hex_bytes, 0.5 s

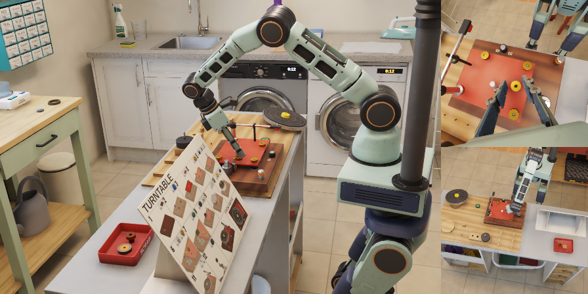R 19 694 1491, 46 88 10, 24 -1 -97, 40. Base. Camera 803, -2 42 91, 100 6 0

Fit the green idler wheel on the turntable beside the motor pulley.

B874C964C7F66A77F096F800800800
